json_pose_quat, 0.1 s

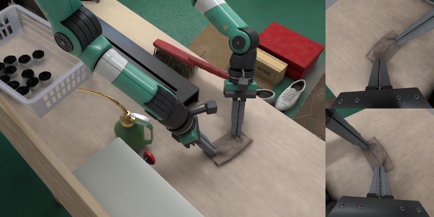R 425 -14 17, 35 41 -84, 76 -65 0, 2. L 433 80 17, 38 -40 -84, -73 -69 0, 2. Base. Camera 717 -462 852, -45 42 -79, 69 72 -1
{"right": {"position": [0.425, -0.014, 0.017], "rotation": [0.119, -0.872, -0.399, -0.256], "gripper": 0.002}, "left": {"position": [0.433, 0.080, 0.017], "rotation": [0.112, 0.881, -0.379, 0.262], "gripper": 0.002}, "base": [0.000, 0.000, 0.000]}

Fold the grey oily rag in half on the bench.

{"right": {"position": [0.424, -0.015, 0.016], "gripper": 0.014}, "left": {"position": [0.432, 0.081, 0.016], "gripper": 0.014}}
